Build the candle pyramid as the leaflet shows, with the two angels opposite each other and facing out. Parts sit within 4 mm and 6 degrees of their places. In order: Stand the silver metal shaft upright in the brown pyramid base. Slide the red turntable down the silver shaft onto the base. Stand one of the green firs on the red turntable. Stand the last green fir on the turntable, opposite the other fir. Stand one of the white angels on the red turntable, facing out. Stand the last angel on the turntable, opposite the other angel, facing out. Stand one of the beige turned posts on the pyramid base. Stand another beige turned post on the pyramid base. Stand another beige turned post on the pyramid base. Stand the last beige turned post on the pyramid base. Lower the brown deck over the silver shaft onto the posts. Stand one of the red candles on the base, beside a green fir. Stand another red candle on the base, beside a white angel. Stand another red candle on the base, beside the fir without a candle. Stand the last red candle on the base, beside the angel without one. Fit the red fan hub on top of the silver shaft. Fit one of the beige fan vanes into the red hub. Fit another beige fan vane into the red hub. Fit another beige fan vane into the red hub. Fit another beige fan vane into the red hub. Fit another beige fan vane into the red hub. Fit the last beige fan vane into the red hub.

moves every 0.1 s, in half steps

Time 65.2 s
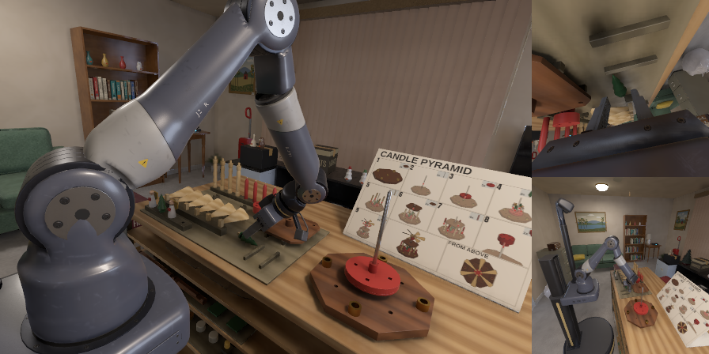C518 R496591413444575536445500416040e495473368

hold
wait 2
R491512505500500498500
R483526510
R480530512
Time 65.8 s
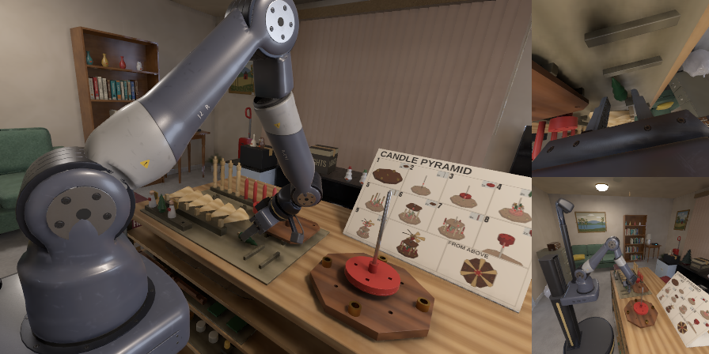C518 R493595415445575536446500416040e496474370

R483524510
R487516506
R489510505500498500500
R496504501
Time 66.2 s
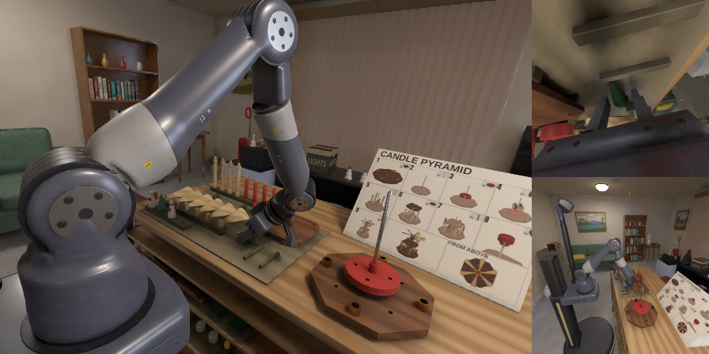C518 R491598417445575536446500416040e496477374

hold
R500500498
hold
R498498498500500500482
R498498498
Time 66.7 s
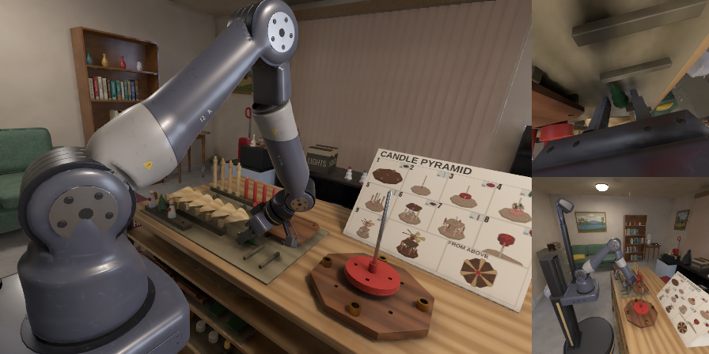C518 R491598417445575536446500416033e496477374

hold
hold
R500498500
R500490500
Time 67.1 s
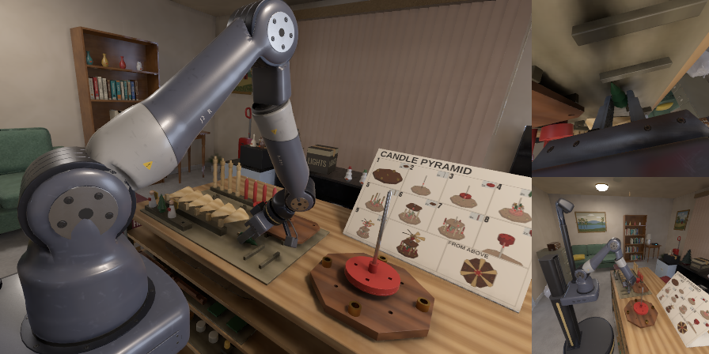C518 R491598417445575536446500416026e496477374

R500480498
R501470496
R503464494500498500500
R515464482499494496500
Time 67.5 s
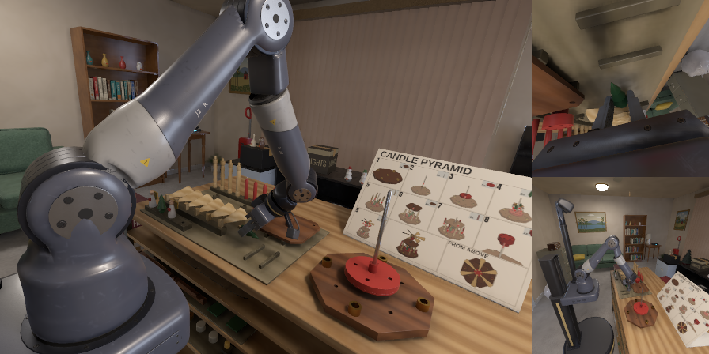C518 R491591416445576535447500415026e493473371

R530466470495490491500
R535474464492484485500
R535484464488476480500
R533488466489474476500
